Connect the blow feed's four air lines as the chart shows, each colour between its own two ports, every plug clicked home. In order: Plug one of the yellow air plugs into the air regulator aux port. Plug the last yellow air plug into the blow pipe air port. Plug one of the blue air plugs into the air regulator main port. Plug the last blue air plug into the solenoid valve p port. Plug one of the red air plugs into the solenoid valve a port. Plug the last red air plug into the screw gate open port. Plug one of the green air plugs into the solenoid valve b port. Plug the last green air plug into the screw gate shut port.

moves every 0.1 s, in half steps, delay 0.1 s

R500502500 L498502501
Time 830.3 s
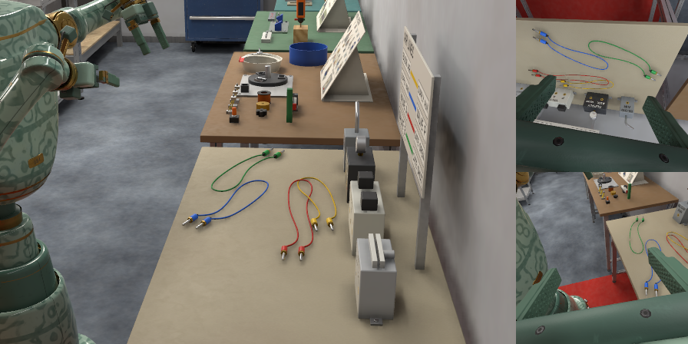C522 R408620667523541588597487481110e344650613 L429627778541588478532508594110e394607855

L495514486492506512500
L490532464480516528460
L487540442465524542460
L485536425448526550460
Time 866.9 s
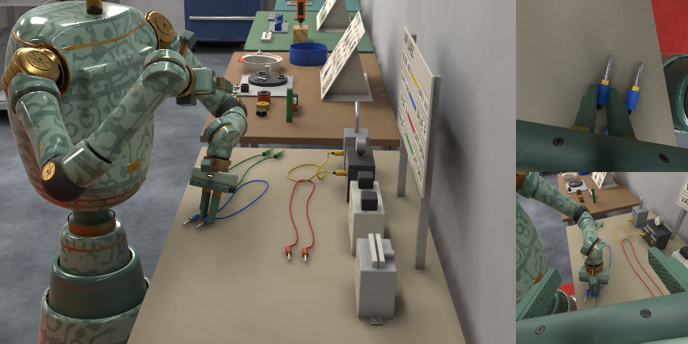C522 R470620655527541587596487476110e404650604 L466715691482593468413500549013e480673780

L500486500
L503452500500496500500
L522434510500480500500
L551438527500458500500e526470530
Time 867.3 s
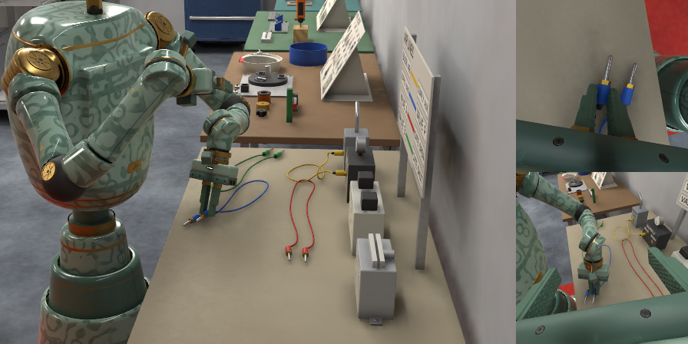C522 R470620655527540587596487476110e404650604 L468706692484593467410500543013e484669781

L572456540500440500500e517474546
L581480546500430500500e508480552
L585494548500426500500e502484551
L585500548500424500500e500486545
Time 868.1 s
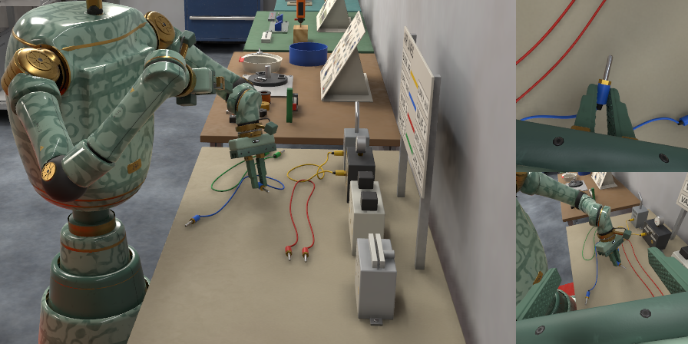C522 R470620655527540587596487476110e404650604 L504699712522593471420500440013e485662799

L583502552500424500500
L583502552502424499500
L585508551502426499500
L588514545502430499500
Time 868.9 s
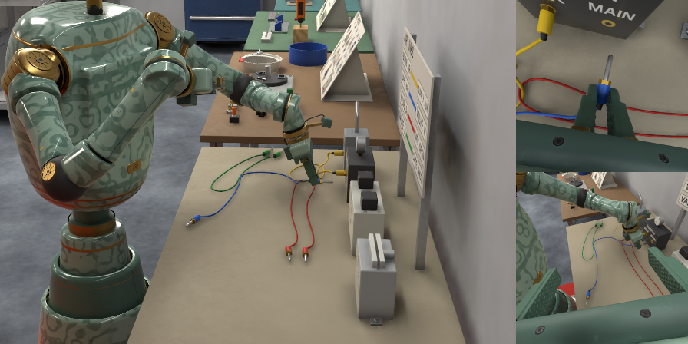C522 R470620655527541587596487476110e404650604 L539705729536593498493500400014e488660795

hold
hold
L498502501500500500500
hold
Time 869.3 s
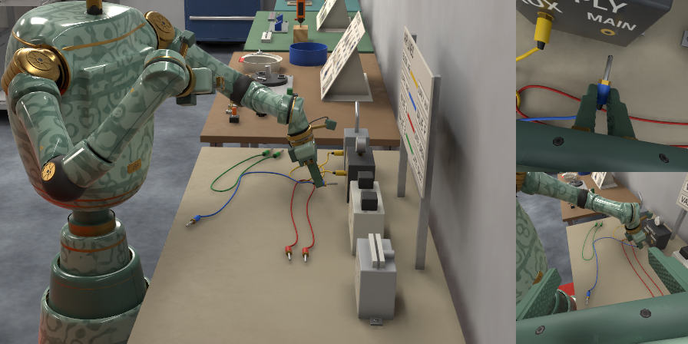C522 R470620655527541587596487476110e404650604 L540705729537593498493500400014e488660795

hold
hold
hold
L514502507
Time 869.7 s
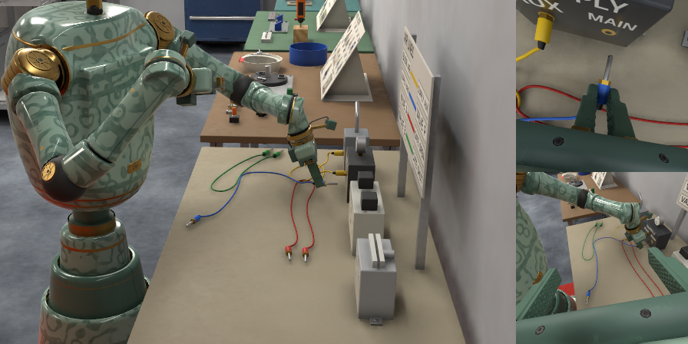C522 R470620655527540587596487476110e404650604 L540705729537593498493500400014e488660795

L527502513500500503500
L526502509
L520500501
L516500500
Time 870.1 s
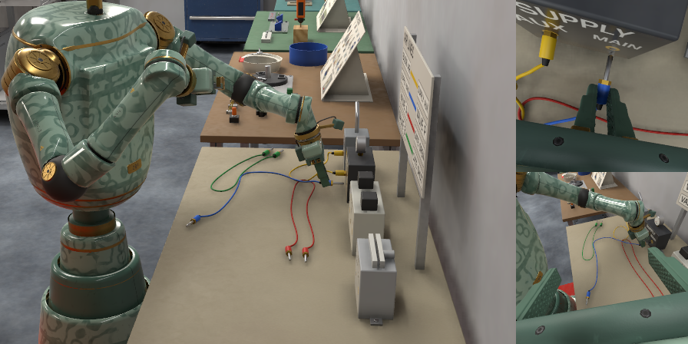C522 R470620655527541587596487476110e404650604 L545706730535594498493500400014e489659794

L514500498
L511502498
L513502499
hold
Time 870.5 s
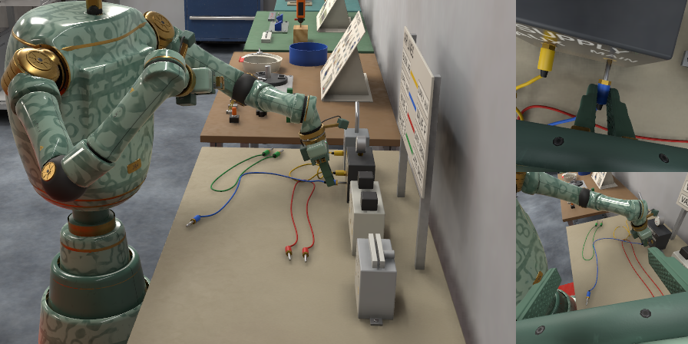C522 R470620655527541587596487476110e404650604 L548705730535593498493500400014e490659793

hold
L500504500
hold
L502502499
L510502499
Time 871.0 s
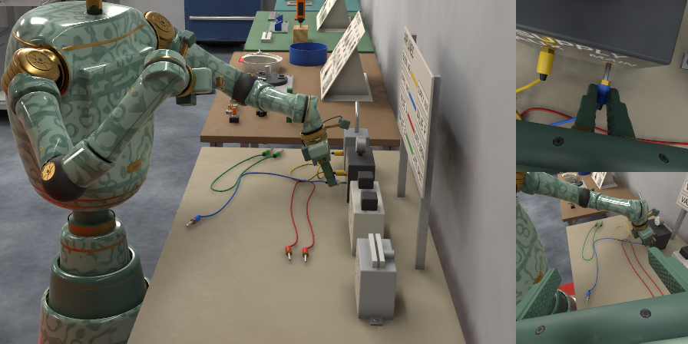C522 R470620655527541587596487476110e404650604 L548705730536593498494500400013e490659793

L520502498
L526502499
L526504499
L520504498
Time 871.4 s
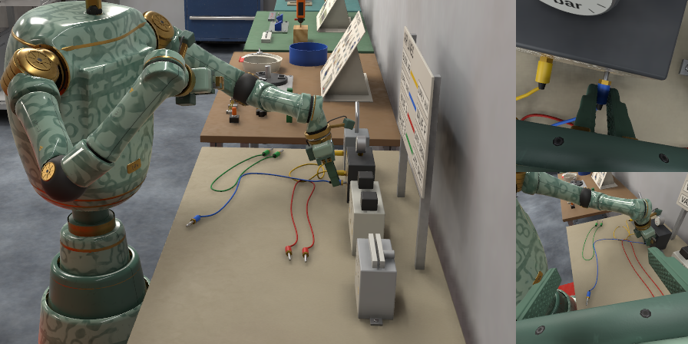C522 R469620655527540587596486476110e404650604 L552705730535594498493500400013e491658790

hold
hold
hold
L516504500
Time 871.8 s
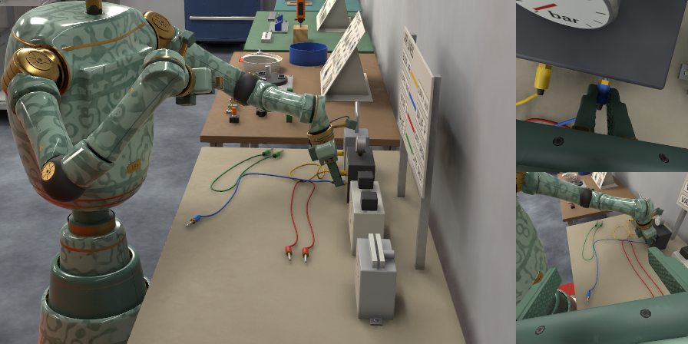C522 R470620655527540587596487476110e404650604 L553705730535594498494500400013e491658790

L523504499
L520504498
hold
L518504500
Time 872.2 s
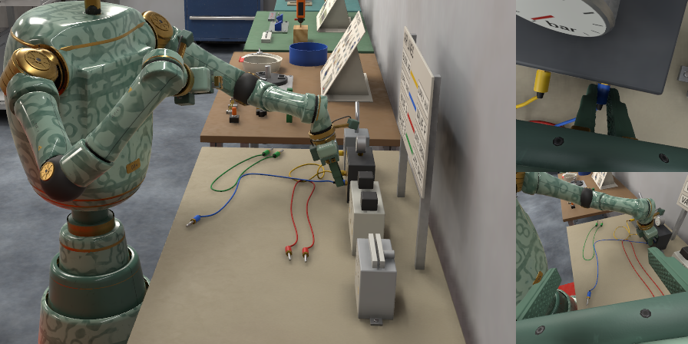C522 R469620655527540587596486476110e404650604 L553705730534594498493500400013e492658789

hold
L516504500
L507504499
L498504501
L496502501
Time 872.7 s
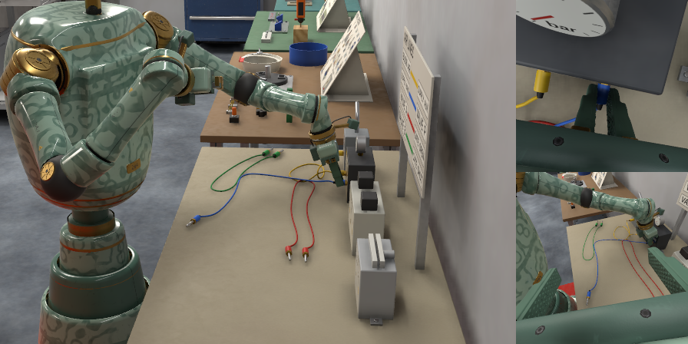C522 R470620655527540587596487476110e404650604 L553705730535594498493500400013e491658790

hold
L497502500
hold
L497502500500500500517
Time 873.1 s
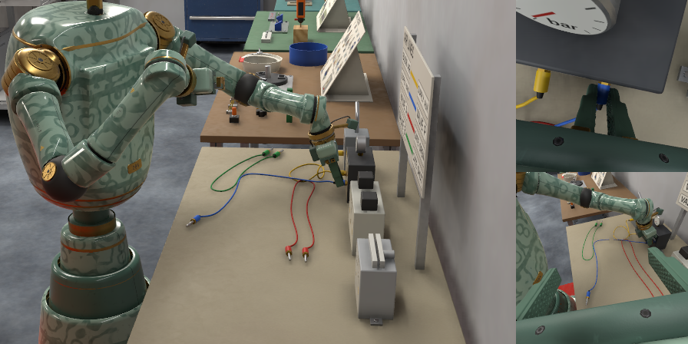C522 R470620655527540587596487476110e404650604 L553705730536593497493500400013e491658790

L499502498
L500496500
L486470499
L465446496500502500500
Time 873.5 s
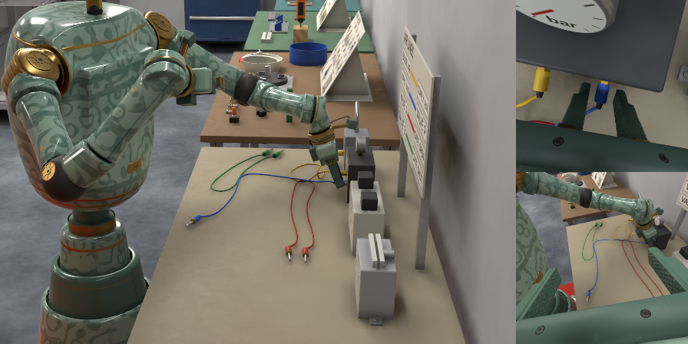C522 R470620655527540587596487476110e404650604 L553704730536593498493500400030e491657791

L434450486500516500500
L410470473500536500500
L400490465500556500500
L398500462500570500500
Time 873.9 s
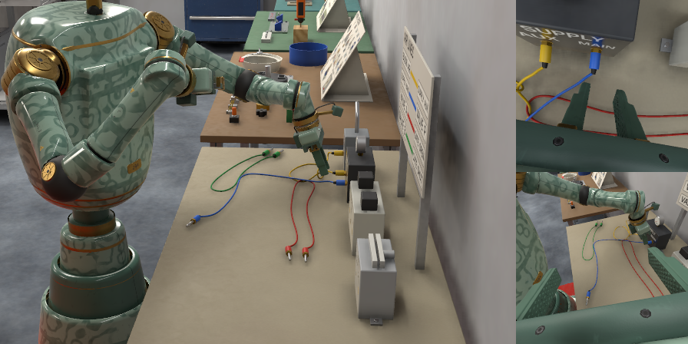C522 R470620655527540587596487476110e404650604 L537695725535593490474500403030e490657797

L396504461500578500500
L393506460500580500500
L392508462500580500500
L392506462500578500500
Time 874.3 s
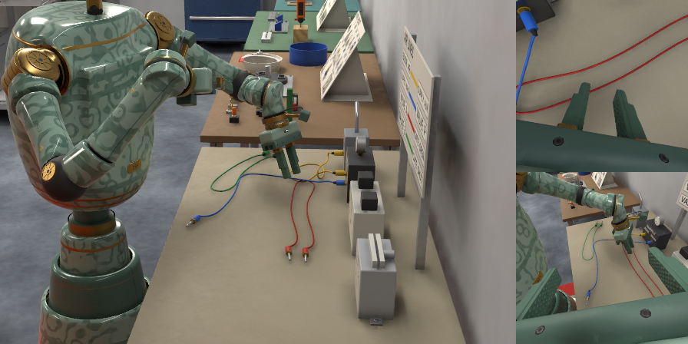C522 R470620655527540587596487476110e404650604 L515695717525593473426501433030e486659802

L392506462498578501500
L390506463498580501500
L392506465498580501500e493520480
L389508464498580501500
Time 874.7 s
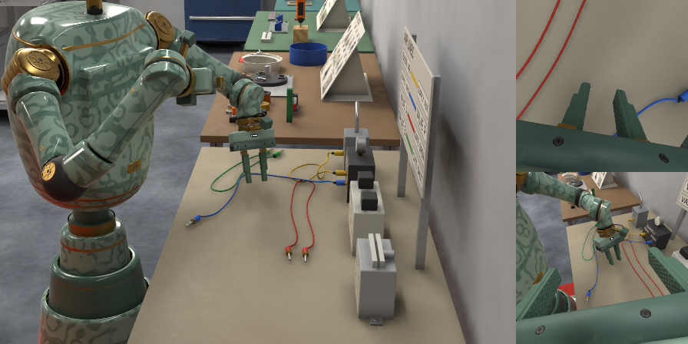C522 R470620655527540587596487476110e404650604 L492696709506593463401501486030e485663799

L389512464497576503500
L395518465497568503500
L413530467498546501500
L435538469500524500500
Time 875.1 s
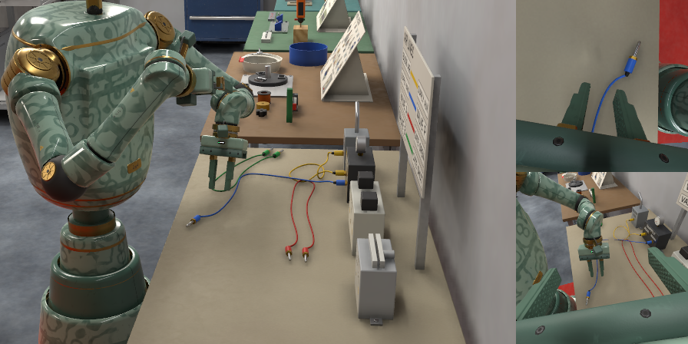C522 R470620655527541587596487476110e404650604 L469699701485592464408500539030e483668790

L463528482
hold
hold
hold
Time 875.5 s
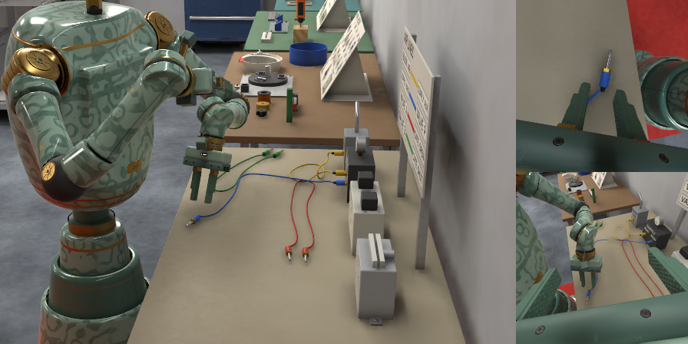C522 R470620655527541587596487476110e404650604 L462703697483592465410500545030e481671787

hold
hold
L492526494
L484548488500498500500
L484548488e471528494
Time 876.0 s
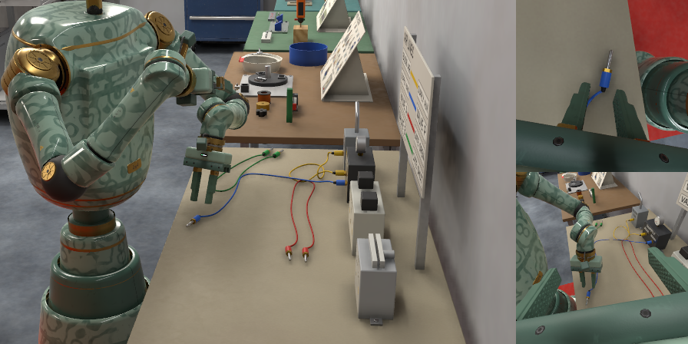C522 R470620655527541587596487476110e404650604 L461707696483592465410500544030e479673786

L489538488
L495528491
L495520494
L497512497
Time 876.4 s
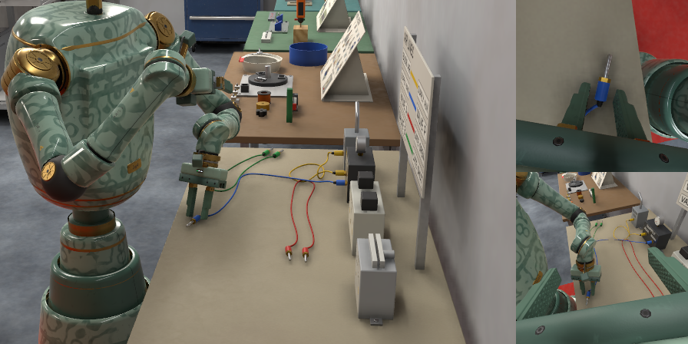C522 R470620655527541587596487476110e404650604 L459714694483592465410500544030e475677785

hold
hold
hold
L500506500500500500470
hold
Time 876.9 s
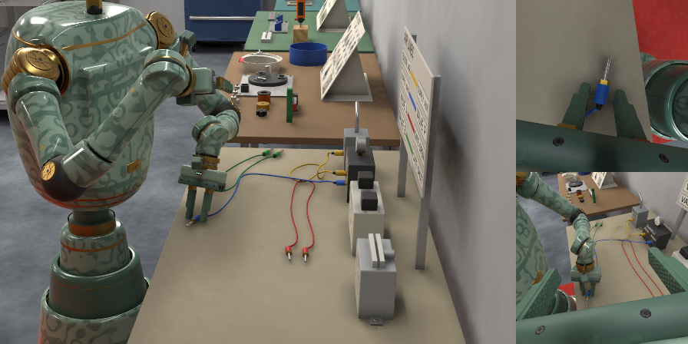C522 R470620655527541587596487476110e404650604 L459714694483592464410500544026e475677785

hold
hold
L500488500500498500500
L503456497500496500500
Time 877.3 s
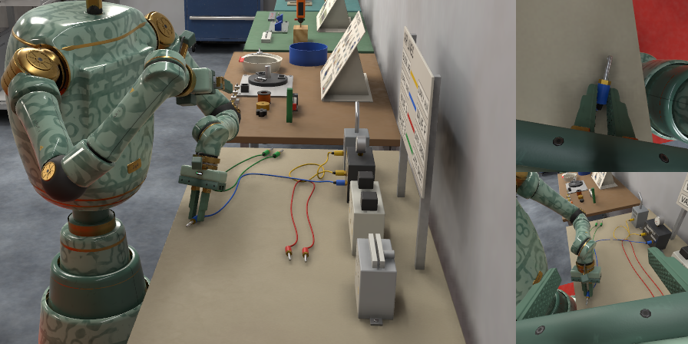C522 R470620655527541587596487476110e404650604 L459714694483592465410500544013e475676784

L522434494500482500500
L553438491500460500500
L576456487500442500500
L587476484500432500500e512488489
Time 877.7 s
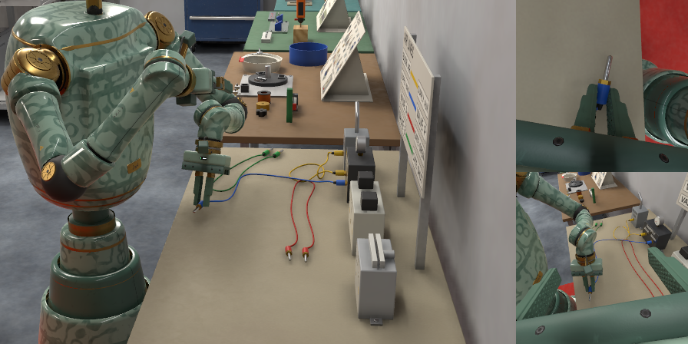C522 R470620655527540587596487476110e404650604 L467702692491592461403500523013e482671782

L590490485500428500500e504496486
L592498486499426498500
L593500488499426498500
L591502489500426500500
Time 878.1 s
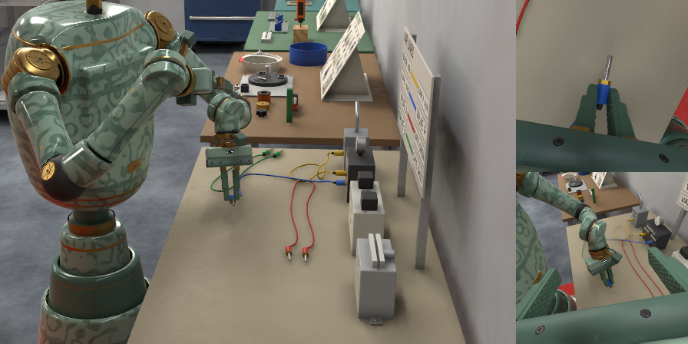C522 R470620655527541587596487476110e404650604 L487699689512592462405499468013e483670778

L591502489502426499500
L591500489500426497500
L591502492500426497500
L590504493500428497500
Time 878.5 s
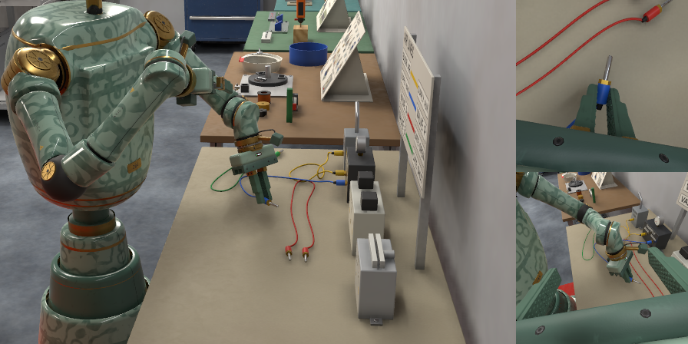C522 R470620655527541587596487476110e404650604 L508699687530592475437500422014e484668769

L590508493500430497500
L590514493500432500500
L585522494500446500500
L575530495500470497500
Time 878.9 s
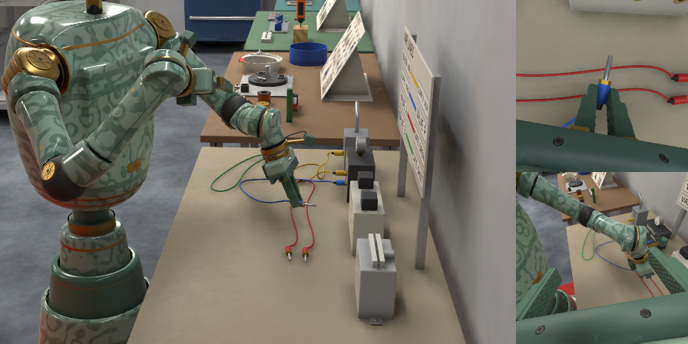C522 R470620655527541587596487476110e404650604 L528701685538592494484500401014e485663755

L554528498500488497500
L524514500
L504504499499502498500
hold
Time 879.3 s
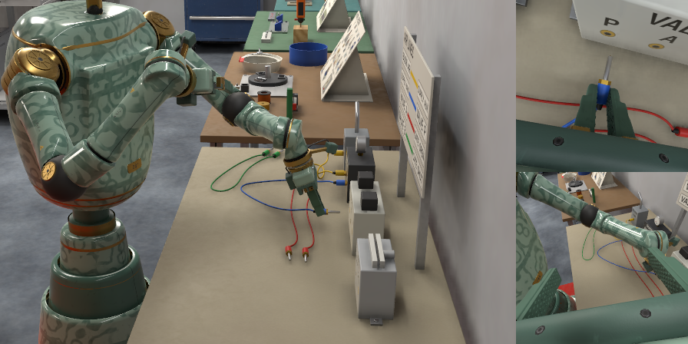C522 R470620655527541587596487476110e404650604 L537705685539592498494500400014e486661752

hold
L512502508
L524500516500498500500
L525498513
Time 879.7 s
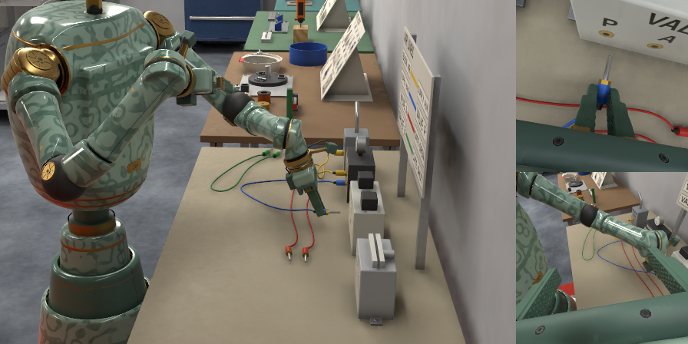C522 R470620655527540587596487476110e404650604 L539705686539592497493500400014e487660753

L520500504
L516500500
L514500498
L513502499
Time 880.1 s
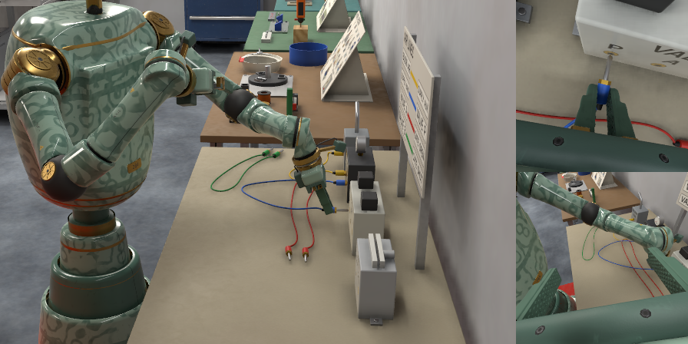C522 R470620655527540587596487476110e404650604 L543705686539592498494500400014e488658751

L510502499
L507502499
hold
hold
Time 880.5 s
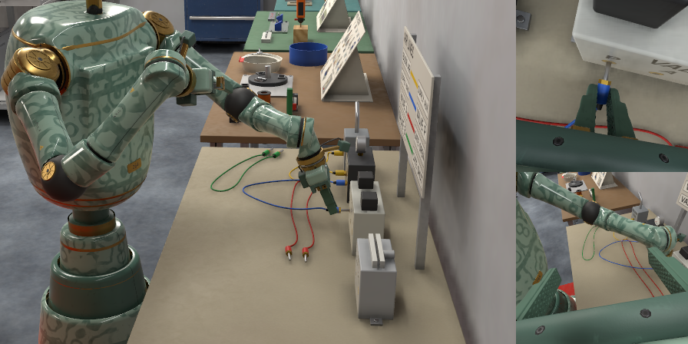C522 R470620655527541587596487476110e404650604 L546705686539592498494500400013e488657751

hold
L510502499
L518502500
L524502497
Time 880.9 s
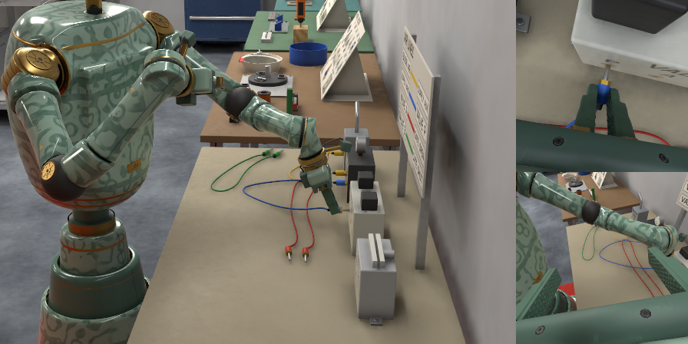C522 R470620655527540587596487476110e404650604 L547705686539592498494500400013e488656750

L526502499
L520502498
hold
hold
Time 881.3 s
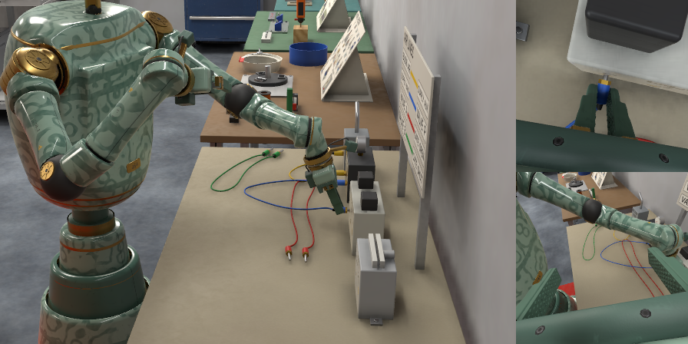C522 R470620655527541587596487476110e404650604 L550705686539592498494500400013e489654748

hold
L516502500
L523502499
L520502498
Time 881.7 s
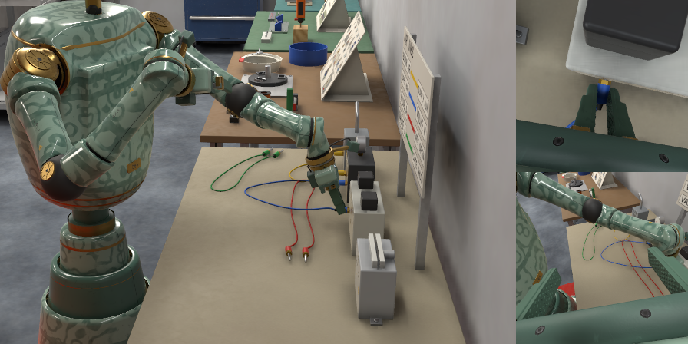C522 R469620655527541587596486476110e404650604 L551705686538592498494500400014e489653747

hold
L517502498499500496500
hold
L516502500
L507502499
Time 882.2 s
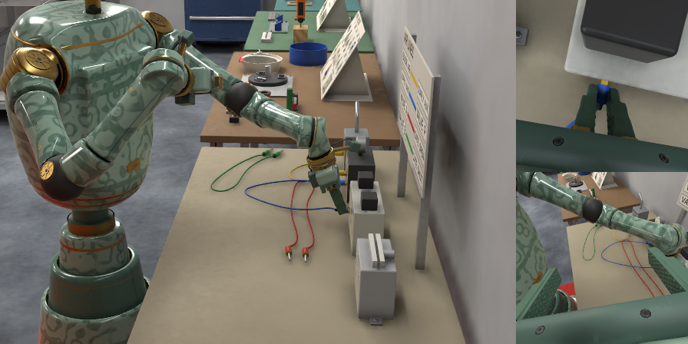C522 R469620655527541587596486476110e404650604 L551705686538592498494501400013e489653746

L497502500
hold
L497502500
L497502500
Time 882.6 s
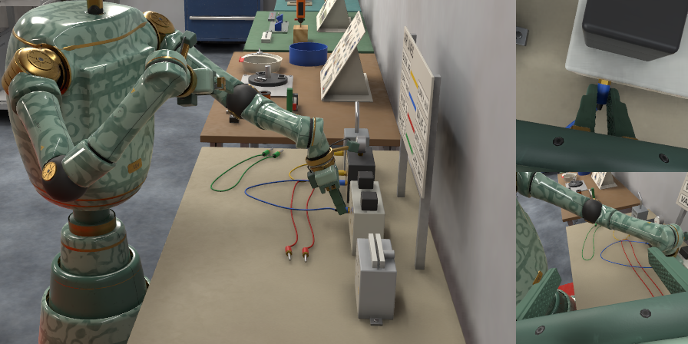C522 R470620655527540587596487476110e404650604 L551705686540592498494500400013e489654748

hold
L497502500500500500517
L499502498
L500496500
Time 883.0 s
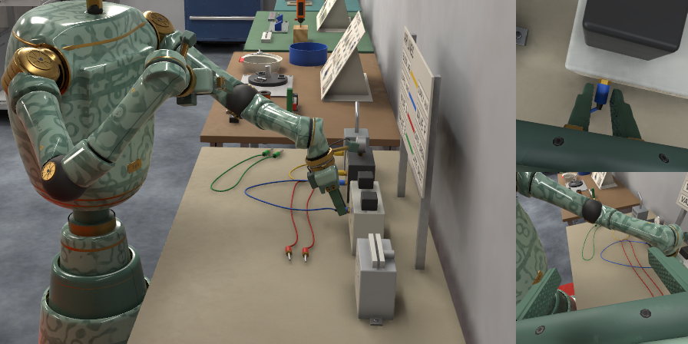C522 R470620655527540587596487476110e404650604 L551705686540592498494500400030e489654748

L490472504
L475448508
L460440524e510512542
L451438541
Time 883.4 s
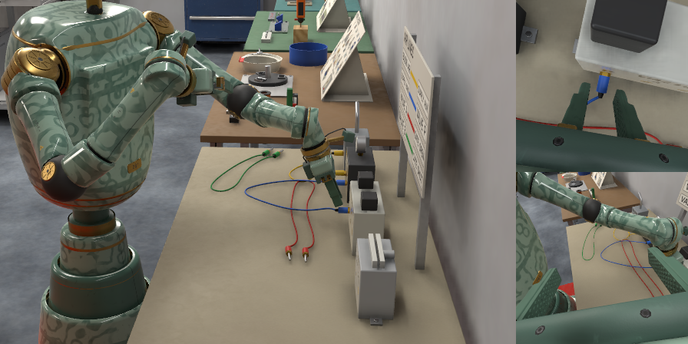C522 R470620655527540587596487476110e404650604 L545695688540591497494500400030e490656753

L447444555
L445452559
L451460556
L458468550
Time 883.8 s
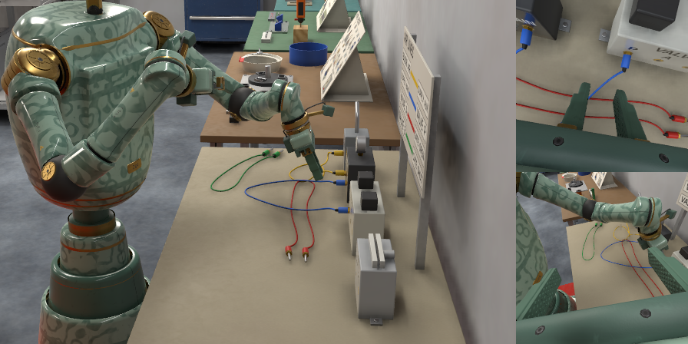C522 R470620655527540587596487476110e404650604 L534684700541591497493499400030e489662765

L475484530
hold
L498502501
hold
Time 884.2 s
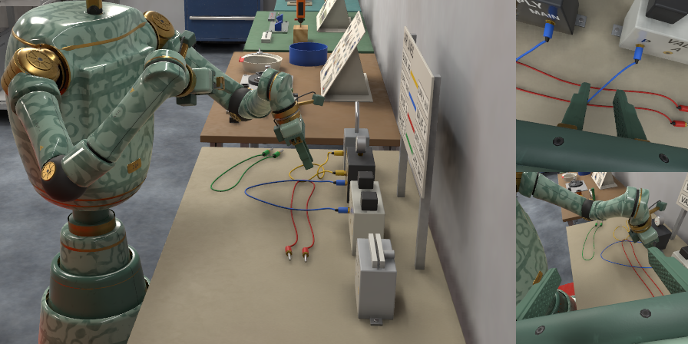C522 R470620655527540587596487476110e404650604 L531681704540592497494500400030e489662768

hold
B502497500
B505492500
B508487500
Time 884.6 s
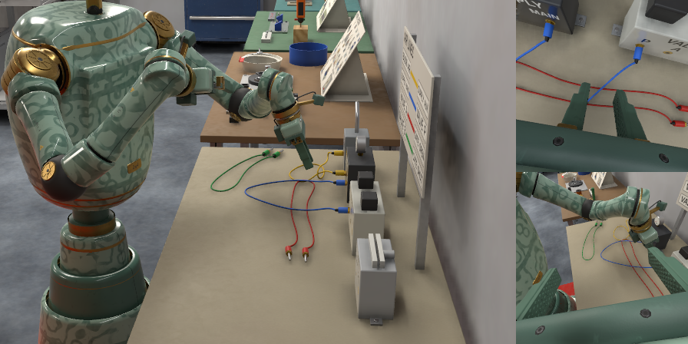C522 R470620654527541587596487476110e405650602 L531681702540592497494500400030e489662766

B511482500
B514477499
B517473499
B520469500
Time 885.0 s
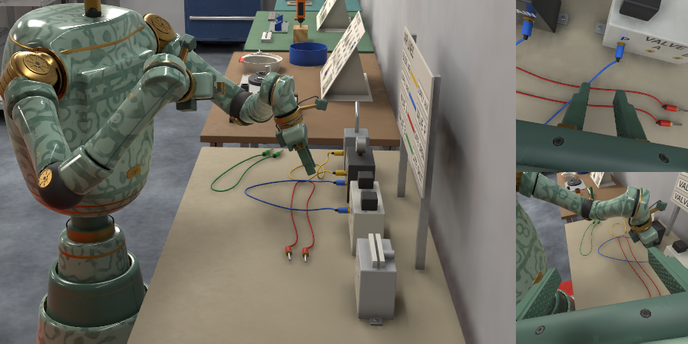C522 R471620642527541587596487476110e405650590 L532681690540592497494500400030e490662754

B521466500
B523463500
B524461499
B525460499
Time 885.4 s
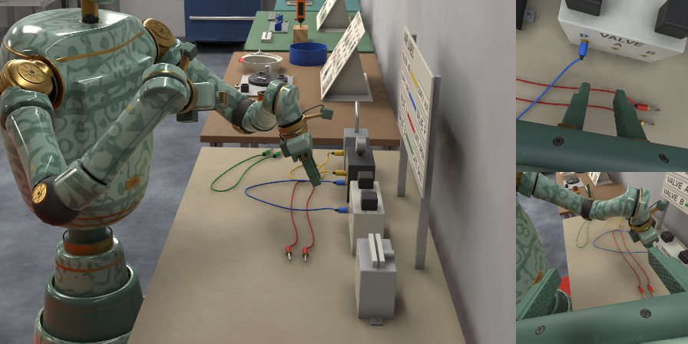C522 R473620623527541587596487476110e407650571 L534681671540592497494500400030e492662735

B525460500
B525460500
B524461499
B523464499
